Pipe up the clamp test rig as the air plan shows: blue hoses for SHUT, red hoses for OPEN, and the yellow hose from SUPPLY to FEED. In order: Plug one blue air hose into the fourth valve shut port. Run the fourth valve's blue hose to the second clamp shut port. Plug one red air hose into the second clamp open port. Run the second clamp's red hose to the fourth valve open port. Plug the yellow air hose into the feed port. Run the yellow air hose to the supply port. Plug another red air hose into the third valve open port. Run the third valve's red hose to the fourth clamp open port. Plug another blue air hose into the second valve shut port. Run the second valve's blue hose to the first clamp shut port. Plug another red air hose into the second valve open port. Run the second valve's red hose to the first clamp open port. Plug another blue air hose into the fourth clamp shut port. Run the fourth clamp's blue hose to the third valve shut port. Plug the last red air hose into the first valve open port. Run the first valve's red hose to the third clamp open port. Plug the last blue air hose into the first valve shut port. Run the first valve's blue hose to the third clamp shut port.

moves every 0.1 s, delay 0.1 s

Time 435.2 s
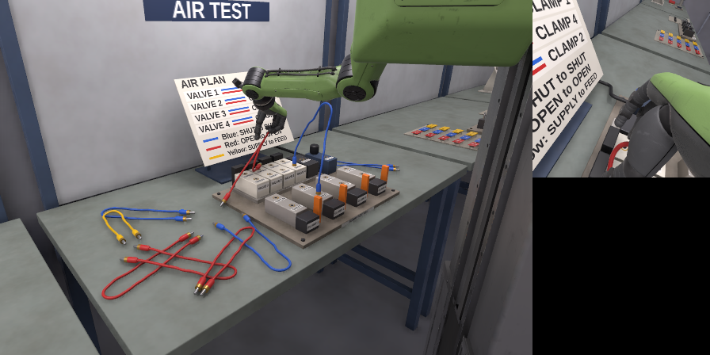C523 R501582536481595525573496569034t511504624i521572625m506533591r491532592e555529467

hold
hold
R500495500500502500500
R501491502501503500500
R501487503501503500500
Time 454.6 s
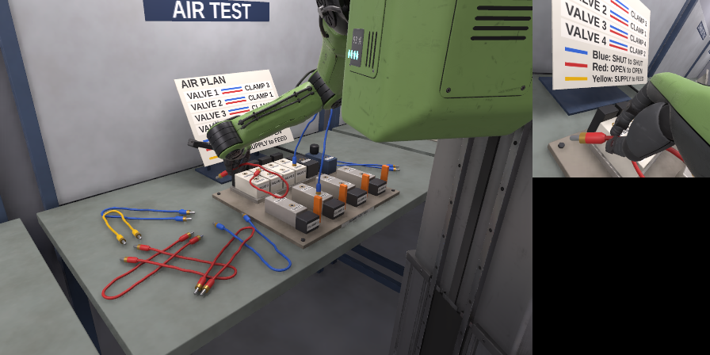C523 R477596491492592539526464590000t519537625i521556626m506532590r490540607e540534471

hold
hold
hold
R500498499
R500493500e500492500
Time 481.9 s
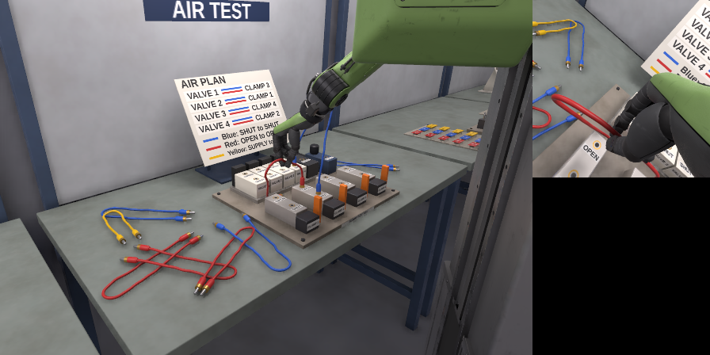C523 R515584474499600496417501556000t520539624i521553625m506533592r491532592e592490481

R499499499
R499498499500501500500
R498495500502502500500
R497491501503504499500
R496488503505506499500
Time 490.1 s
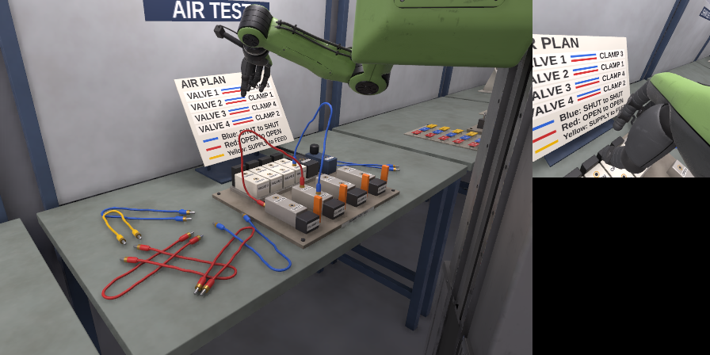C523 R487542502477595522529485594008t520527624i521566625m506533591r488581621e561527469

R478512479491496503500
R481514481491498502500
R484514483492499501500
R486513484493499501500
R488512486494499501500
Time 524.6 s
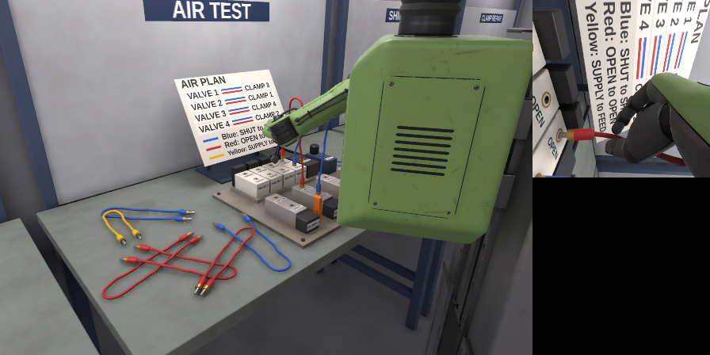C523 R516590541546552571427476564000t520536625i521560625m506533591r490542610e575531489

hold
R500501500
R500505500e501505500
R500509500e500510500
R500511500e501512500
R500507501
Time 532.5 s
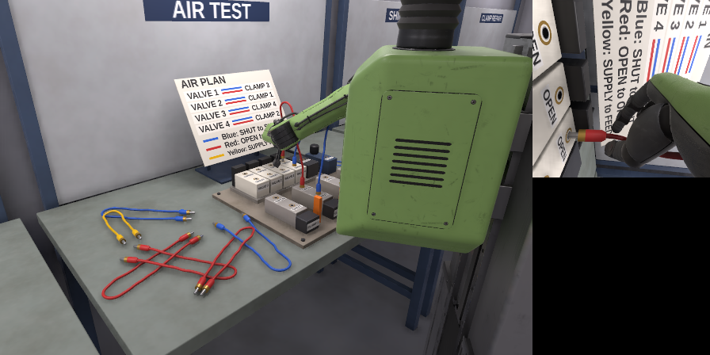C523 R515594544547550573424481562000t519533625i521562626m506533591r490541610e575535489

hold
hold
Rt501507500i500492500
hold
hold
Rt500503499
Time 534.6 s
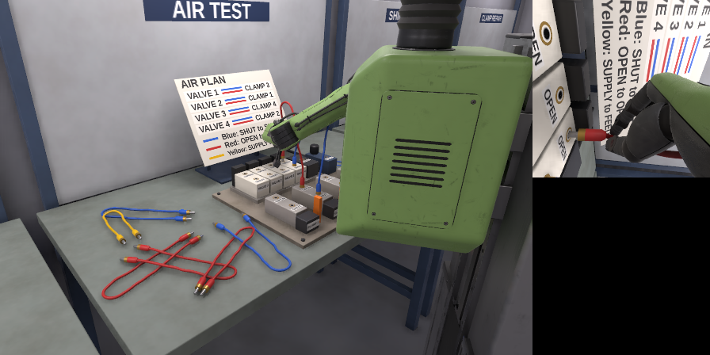C523 R515594543547550573424480562000t520539624i522557627m506534591r490541610e575534489

R500501494
R500501496
R500500497
hold
hold
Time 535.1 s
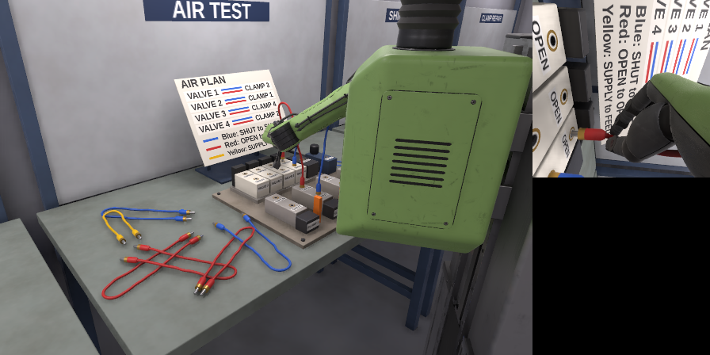C523 R515594541547550573424480562000t520539624i522557627m506533591r490541610e575534489

hold
R501502500501499500500
R501503499
R500504499500499500500
R500505499500499500500
R501506499500498500500
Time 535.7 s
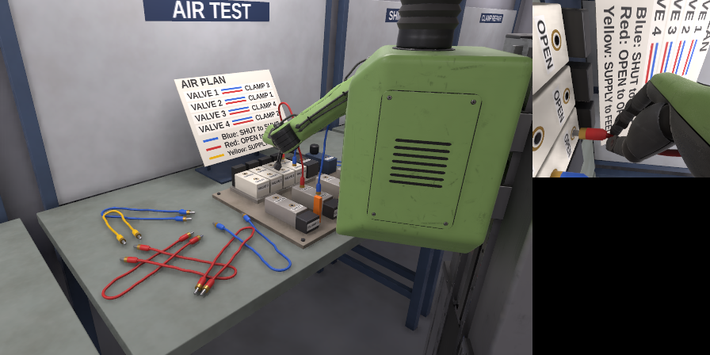C523 R516594541546549574423480561000t520539624i522557627m506533591r490541610e573531490

R501507499
R501507500
R501506500499499500500
R500506500500498500500
R500506500
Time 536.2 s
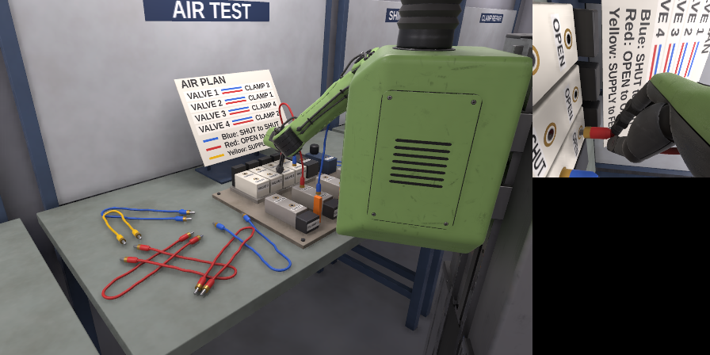C523 R516596541544549575422479559000t519539624i522557627m506534591r490541610e570527491

R499505500499499499500
Rt502503500i499494497
Rt503504499
Rt503506499
Rt503507499
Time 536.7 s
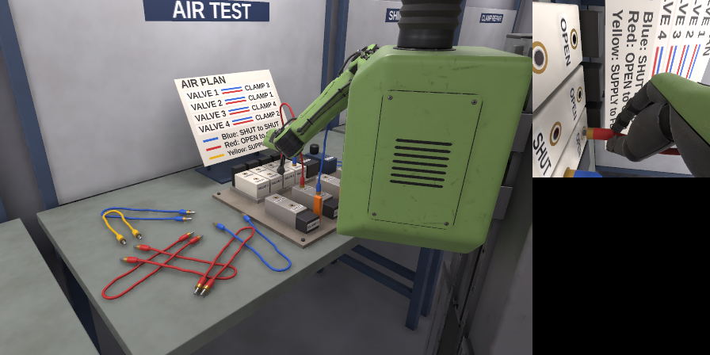C523 R516597541543549576421480558000t519539625i521559626m506533591r490541609e568526491

Rt503508498
hold
hold
R500503500498500499500
R499503500497499497500
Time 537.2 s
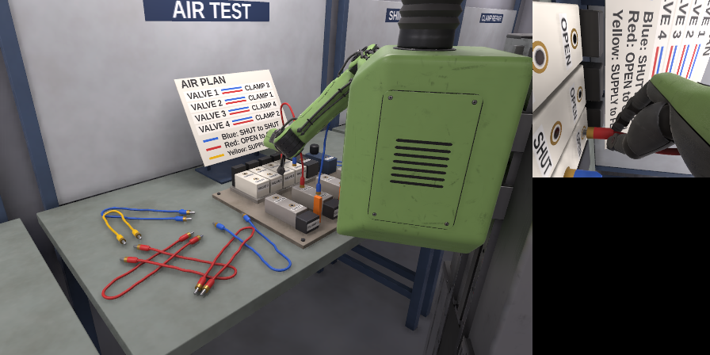C523 R516597541543549576421480558000t520541625i521560626m506533591r490541609e568526491

R499504500497499497500
R499504500496499497500
R499505501496500496500
R499506501496500497500
R498507500497499498500t501499499
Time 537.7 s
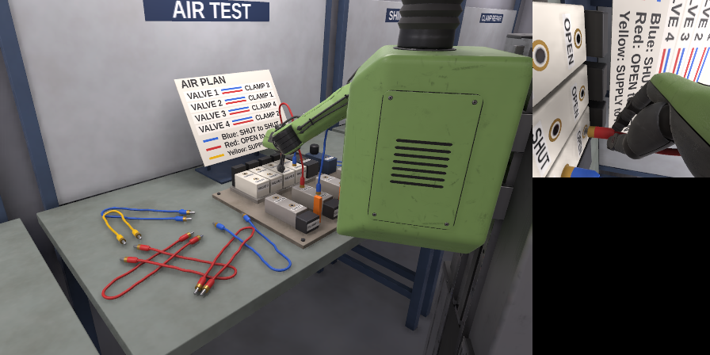C523 R516598541546550574420487558000t519541625i521561626m506533591r490541609e575535489

R498508500498498498500
R499508500498497499500t503499497
R500508500t504501497
R500507500499498500500t505504497
Rt504508499
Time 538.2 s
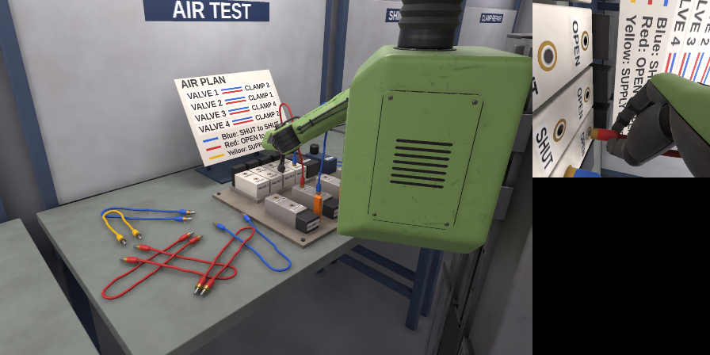C523 R515599541545550574418490557000t520537623i521561627m506532590r490540609e576537489

hold
hold
Rt501507498
hold
R500504502499501500500
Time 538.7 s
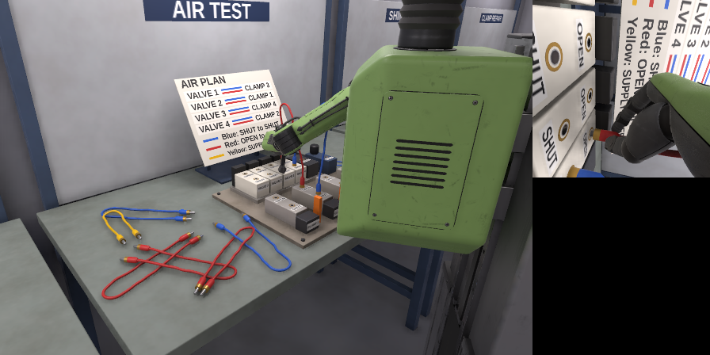C523 R515599540544550574417491556000t521539624i521562627m506532590r490540608e576535489

R500503502t502506498
R501502502499501500500
R501501502t503506498
R500501502500501500500
R501502502500501500500
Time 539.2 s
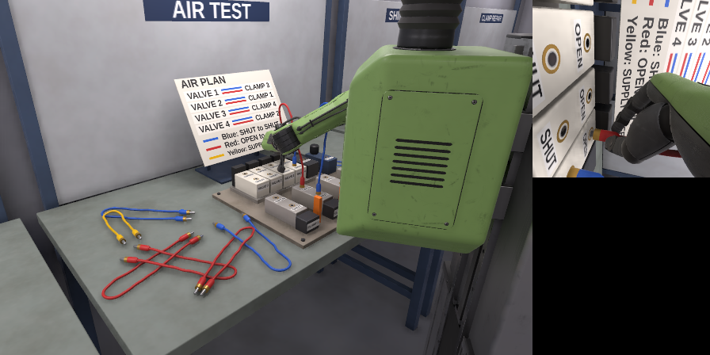C523 R515599540545551573418491557000t522539624i521561627m506532590r490540609e577538488

hold
hold
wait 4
Rt500494500i500508500
Rt499491500i499508500
Rt499488499
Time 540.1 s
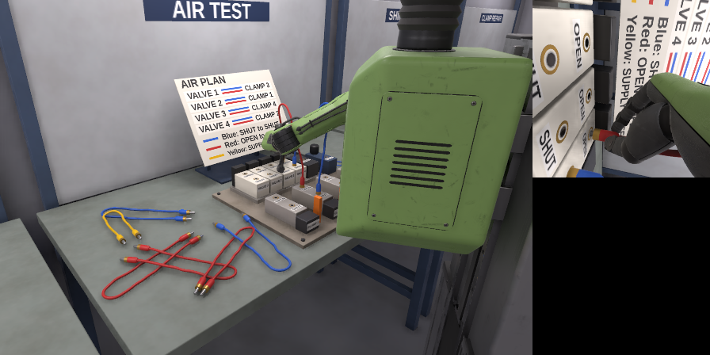C523 R515599540546551573419491558000t522538624i521562627m506533590r490540609e577539488

Rt499495500i499500498
Rt499501501i500496499
Ri501496499
Rt499503501i501497500
hold
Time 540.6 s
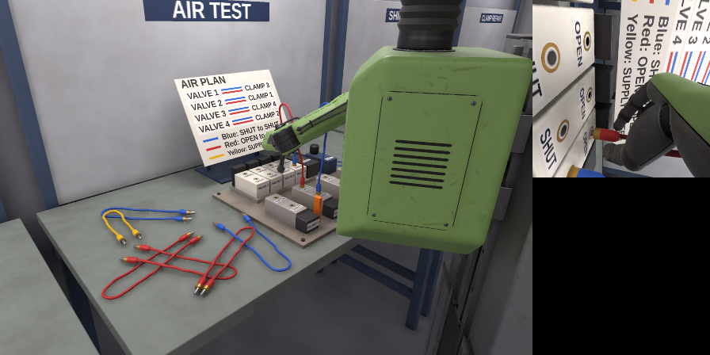C523 R515599540546551573419491558003t521531624i521565625m506533590r490540609e577539488

Rt499501500
hold
Ri499498500
hold
R500501501i499497500
R500501501499501500500
R501500502499502500500i500497499
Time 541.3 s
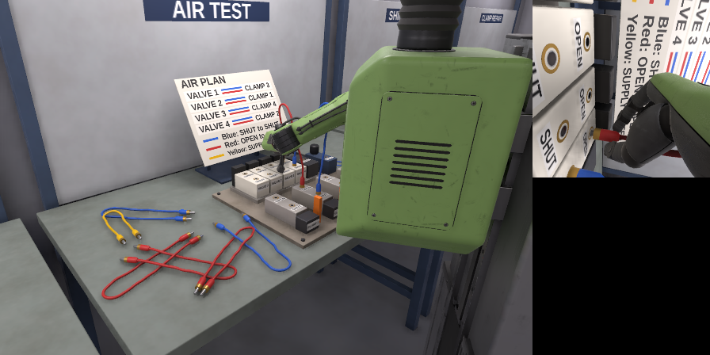C523 R515599540546551573419491558001t520533625i520563626m506533591r490540609e577539488

R502499502500503500500i501498499
R501498502500503499500i502498498
R501497501499504499500i502499498
R501496501500505500500i501499499
R500495501500504500500i499500500
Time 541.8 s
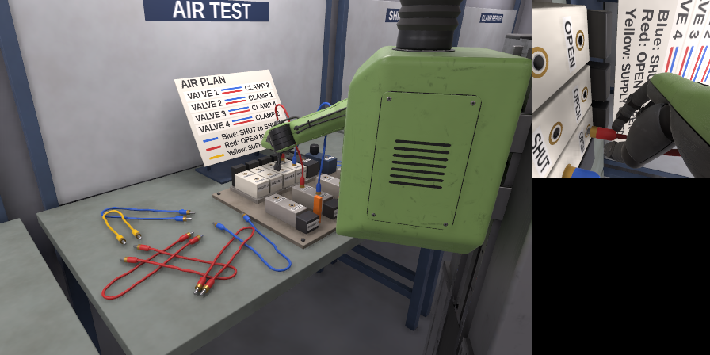C523 R516598541551551569423491563000t520533625i523563624m506533591r490540609e578545487

R500496501500503500500i498500501
R500496501500502500500i498501501
R500497500500502500500
R500498500
Ri501500500
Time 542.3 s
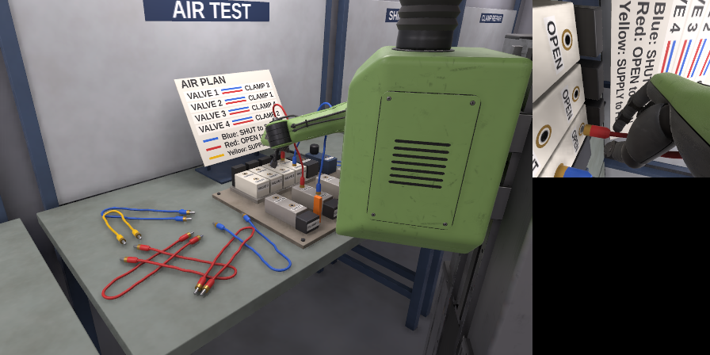C523 R516596541554551567426491567001t520533625i520564625m506533591r490542610e578549486

hold
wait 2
R500501500499500500500
R500502500498501499500
R500503501497502498500
R499503501497503498500
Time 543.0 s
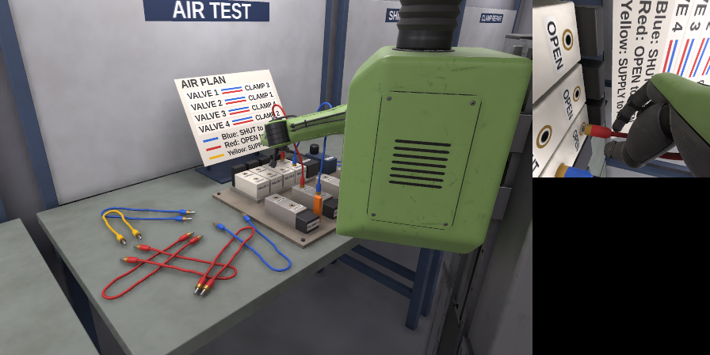C523 R516596541556551565427493568001t520533625i521563625m506533591r490542610e578551485

R498500500497504499500
R498497500498504499500
R498497501498503499500
R499496500
R499496500500501500500
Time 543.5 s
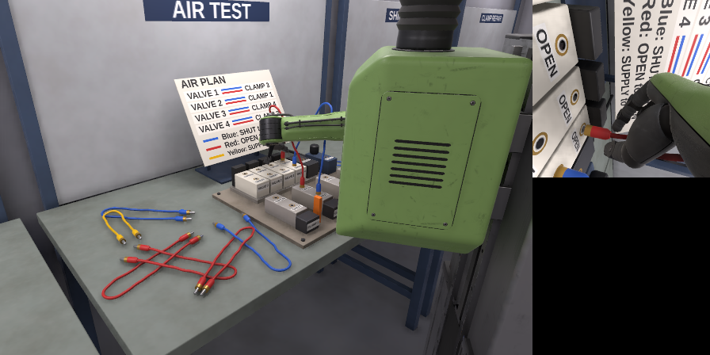C523 R515596541561553559431498573001t520533625i521563625m506533591r490542610e575559483

R499496500500501500500
hold
hold
hold
hold
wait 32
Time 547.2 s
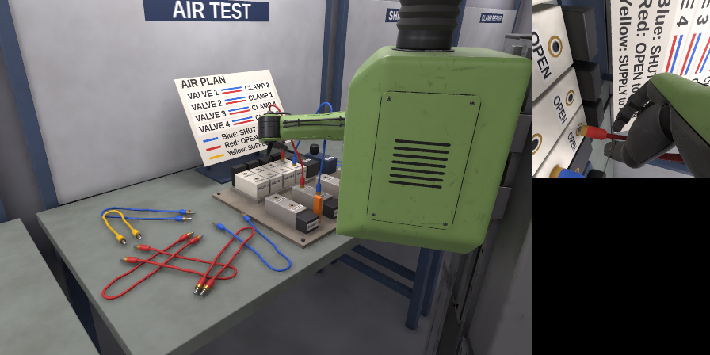C523 R515595541562552559432498573001t520533625i521563625m506533591r490542610e574560483

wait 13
Rt500503500i500496500
Rt500510499i500492500
hold
Ri499492499
hold
hold
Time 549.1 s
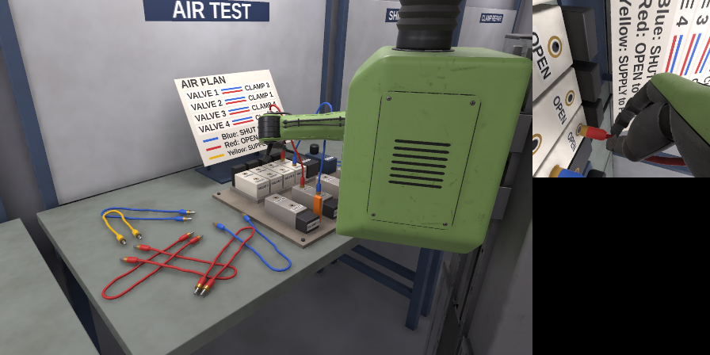C523 R515595541562552559432498573000t520539624i521557626m506534592r490542610e574560483

hold
hold
hold
hold
hold
hold
R501500500
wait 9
R501501500
R501502500
R501503500
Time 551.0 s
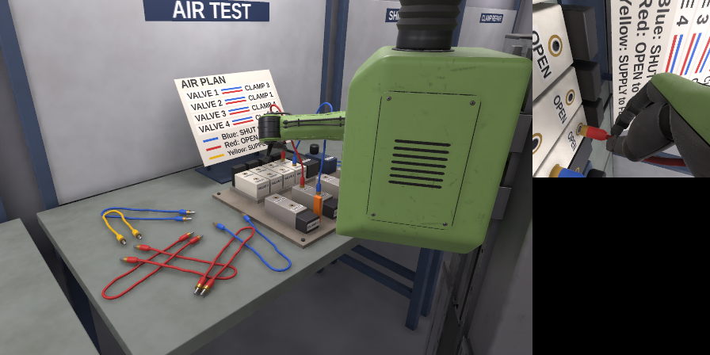C523 R515595541562552559432498573000t520539625i521556626m506534592r490542610e574560483

R501504500500499500500
R501504500
hold
hold
hold
R500506501
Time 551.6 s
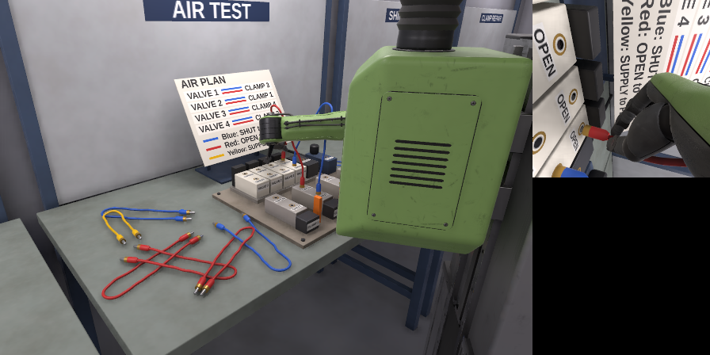C523 R515596541561552560431498573000t519539625i521556626m506534592r490542610e575559483

R500510501
R500512501e501508499
R501510501i500492497
Rt504504499i500488495
Rt507507498i500485494
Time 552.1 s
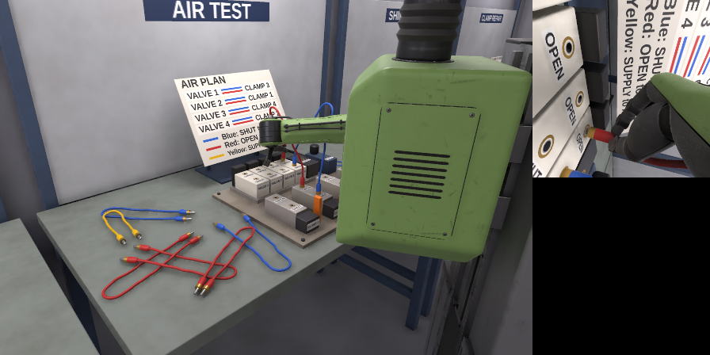C523 R515597541561552560431497572000t517539624i521557626m505534591r490541610e574562483

Rt509510496i500484493
Rt511513495i499484493
Rt511516493
Rt511519491
hold
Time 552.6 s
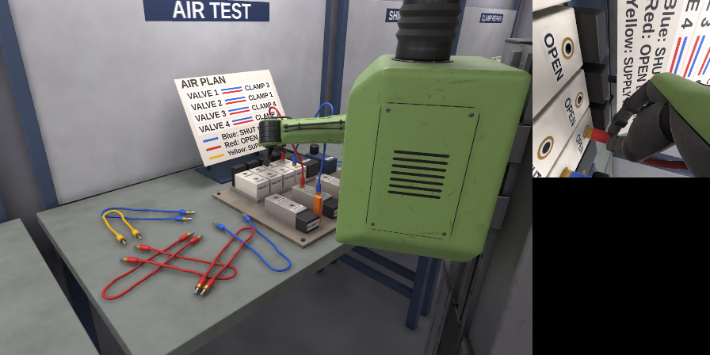C523 R515598541561552560431497572000t520539624i525554625m506534591r490542610e574562483

hold
hold
R502508501
R502509501
R502509501
R502509501499500499500
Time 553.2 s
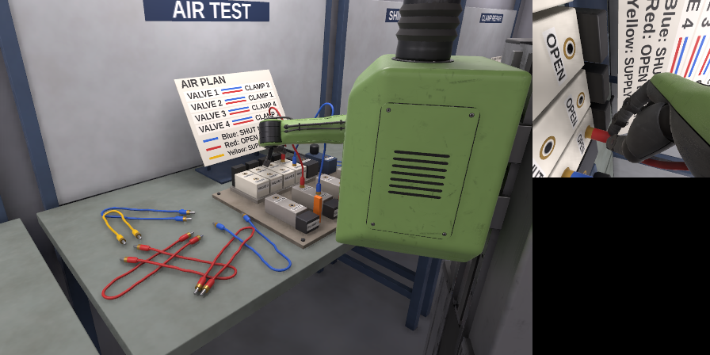C523 R515598541561552560431497572000t520540624i525555625m506534591r490542610e574562483

hold
hold
hold
R502506502
R502501502e501495499
R502496502e501491499
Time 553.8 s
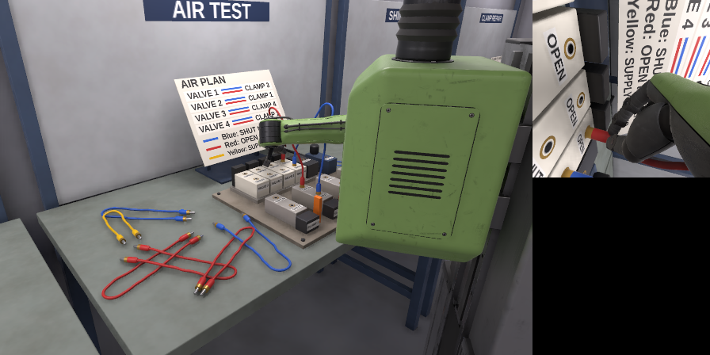C523 R515598541561552560431498572000t520540624i525554625m506534591r490542610e574562483

R502496501
Rt495503500i496494498
R501499500t488499502i496492497
Rt486496503i496492497
Rt494497501i498496498
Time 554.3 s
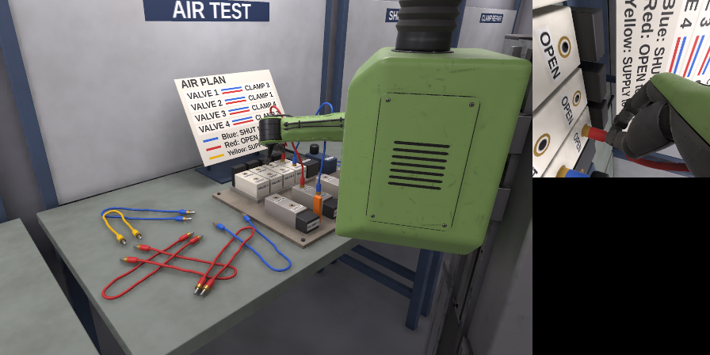C523 R515597541561553560431498572000t523545623i522553625m506533591r490542610e575560483

Rt497498500i499499499
hold
R503499501t497486501i500508500r499514508
R502499501i500508501
Rt496485502i500509501r499514507
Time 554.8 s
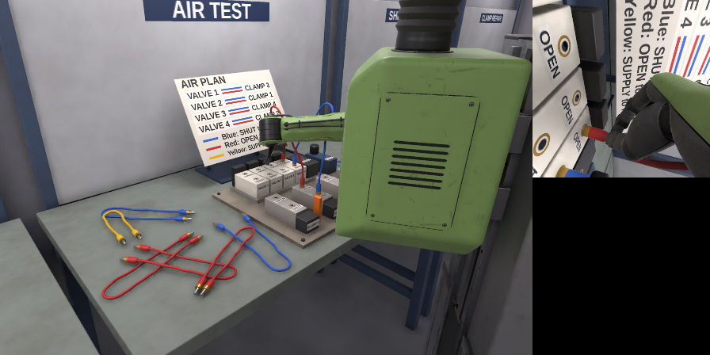C523 R515597541561552559431498572000t523541623i521557624m506533591r489549615e575560483

Rt498494501r499514504
Rr500513503
Rr500513502
Rt500501500r499512501
Rr499512500
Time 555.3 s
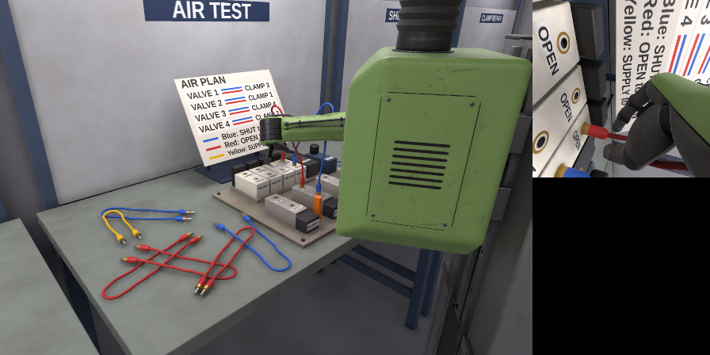C523 R515597541561552559431498572004t520530625i521564625m506533591r488570621e575560483

Rr499509500
hold
hold
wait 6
R500500501
R501500501500501501500
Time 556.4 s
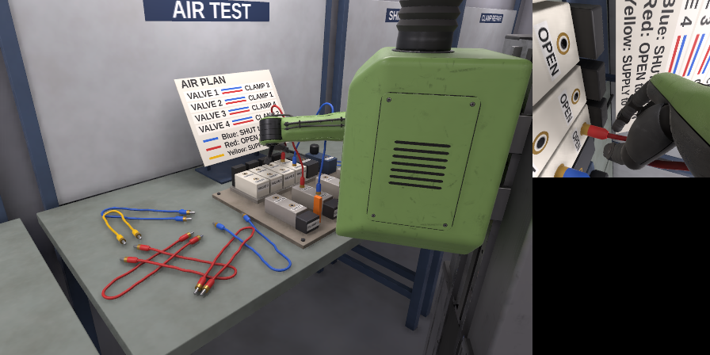C523 R515597541561552560431498572003t520531625i521564625m506533591r487581621e575560483

hold
hold
hold
Rt500510500i500492500
hold
Ri500492500
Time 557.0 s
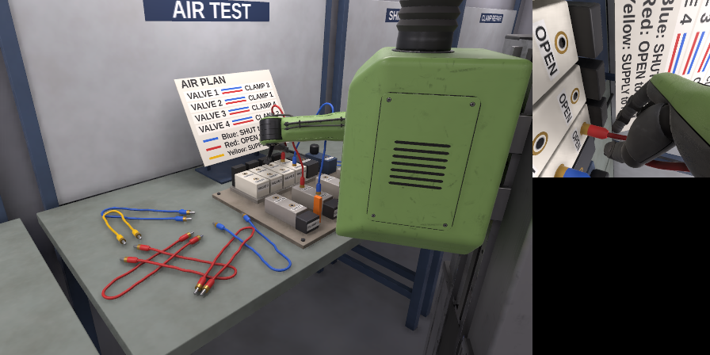C523 R516597541561553559432498573000t520535625i521560626m506533591r487581621e575560483

Rt500503499
R500500500
hold
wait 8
R500499500e500498499
R500495500e500495499
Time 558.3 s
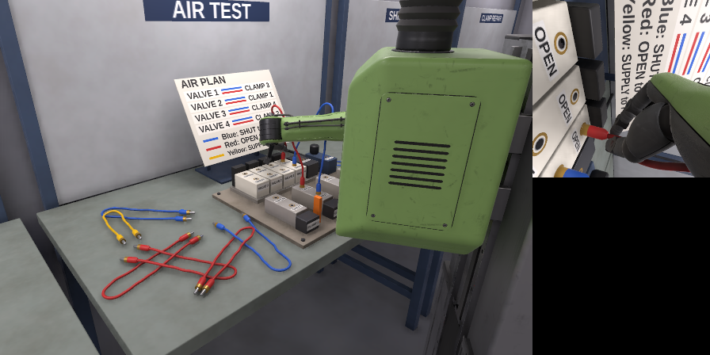C523 R515597541561553559432498573000t520538625i521557626m506533591r487581621e575560483

R500492500e500492500
R500493500
hold
hold
hold
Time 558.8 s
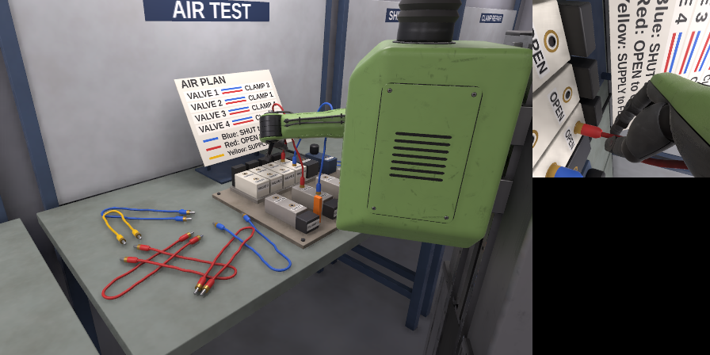C523 R515595542561553559432498573000t521538625i522557626m506533591r487581621e575557483

R500498499t498489500i499508500
hold
Ri500508500
Ri500504499
hold
hold
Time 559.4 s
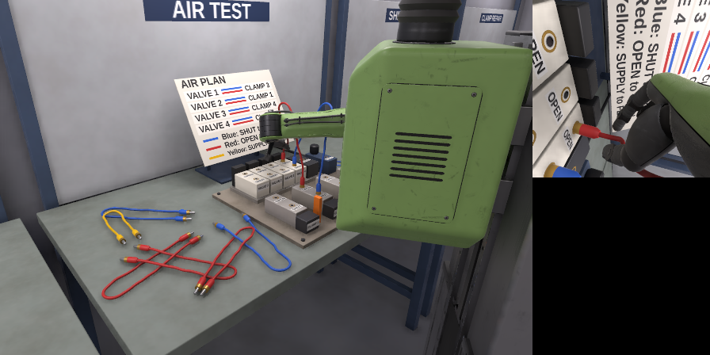C523 R515594542561552559432497573006t520529624i521566626m506533591r487581621e575557483

hold
hold
hold
R497498497499500500500
R494497494498499500500
R491495492498499501500
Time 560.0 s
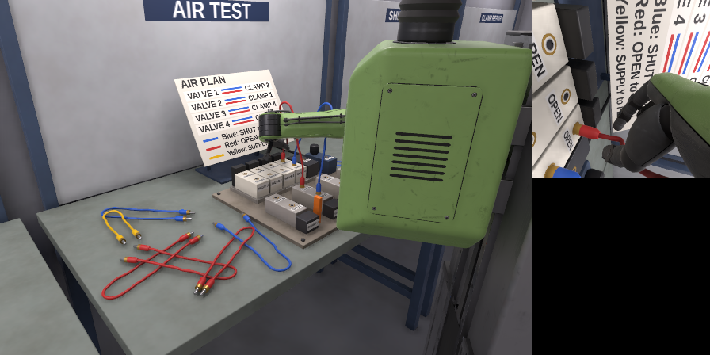C523 R515594541561553559432498573007t520528624i521566625m506533591r487581621e574558483

R489493490498499501500
R487491487498498501500
R485489485498498502500
R485487483497498502500
R485486483497498501500
